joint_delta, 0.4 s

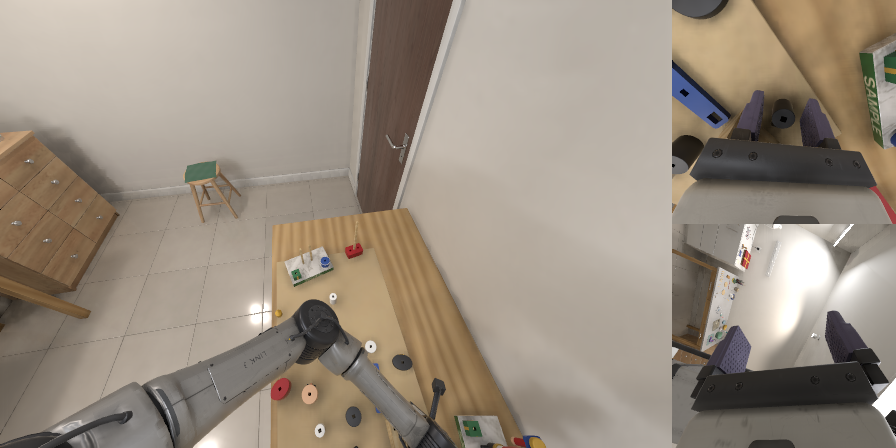R joints 139 7 9 103 143 -54 102, -157 -241 988, -85 49 -20, -41 -35 84, 94. L joints 52 -11 -112 84 -144 77 98, 296 -179 49, 27 -6 -96, -23 -97 0, 47. Torso joints 489. Base. Head 25 51. Camera 229 32 833, 57 27 -78, 43 -90 0

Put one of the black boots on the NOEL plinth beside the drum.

L500500500500500500500478 B500500500
